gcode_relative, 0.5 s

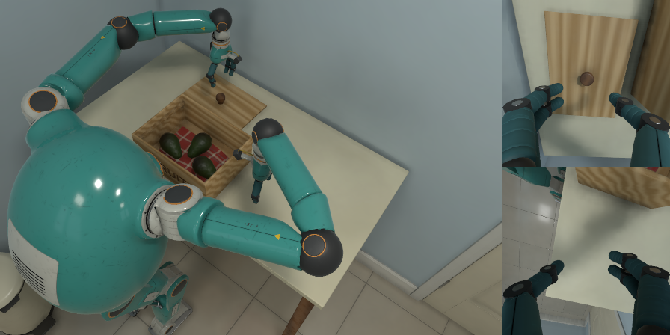R 313 -295 192, 1 0 -100, 94 33 1, 65, tips 0 -42 145, 12 41 146, -12 41 146. L 629 105 138, 0 0 -100, -100 1 0, 67, tips 0 43 146, 12 -42 147, -12 -42 147. Base. Camera -207 -582 1135, 48 30 -82, 60 -80 6

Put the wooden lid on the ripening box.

T1 G91 G1 X0.0 Y0.0 Z0.0 A0.0 B0.0 C0.0 S65.7
T2 G91 G1 X-0.1 Y0.2 Z-53.4 A0.0 B0.0 C-1.0 S56.4
T2 M100 (thumb) 0.0 -3.1 0.0
T2 M100 (index) 0.0 2.5 0.0
T2 M100 (middle) 0.0 2.5 0.0
